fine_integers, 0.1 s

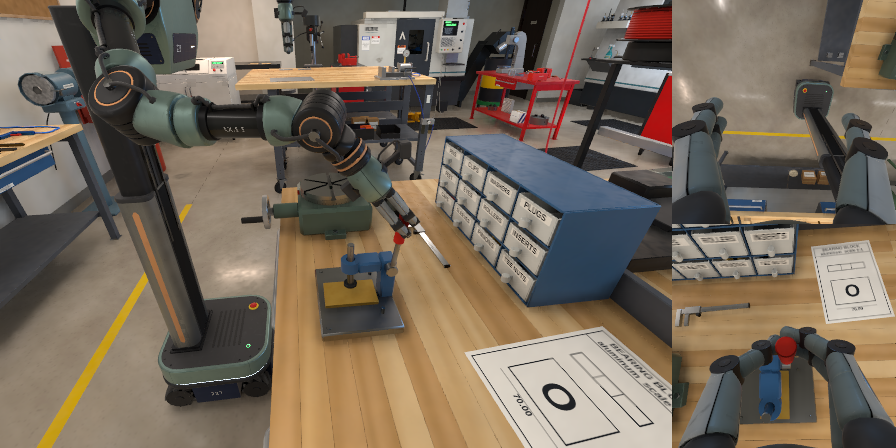R 605 -601 211, 63 0 -78, 1 -100 0, 3, tips 0 -10 144, 12 4 142, -12 17 147. L 413 360 456, 0 0 -100, 0 -100 0, 126, tips 0 75 145, 12 -74 147, -12 -74 147. Camera 422 -1073 499, 10 85 -51, 99 -12 -1
60480,-60108,21105,-29587,-99,-10525,303,0,-981,14436,1151,407,14238,-1151,1657,14681,41304,36031,45600,-31398,1,51,12610,0,7515,14544,1151,-7410,14652,-1151,-7410,14652

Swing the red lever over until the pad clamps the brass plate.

58349,-60260,21281,-29129,-750,-10770,0,0,466,13735,1151,164,14136,-1151,-177,13904,41294,36010,45618,-31398,12,35,12610,0,7516,14543,1152,-7410,14652,-1151,-7410,14652
